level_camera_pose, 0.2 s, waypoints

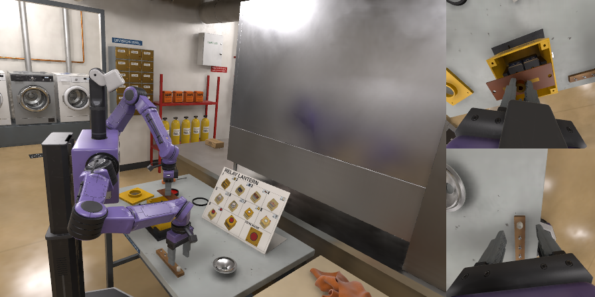R -114 731 966, -1 100 0, -65 0 -76, 63. L -223 627 1323, 0 100 1, 17 1 -99, 21. Base. Camera 809, 2 28 96, 100 -8 0
R471683491499600500435500424063 L444657581500600501517501401021 B500500500

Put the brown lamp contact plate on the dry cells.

R472683492 L444662578500600500517500401000
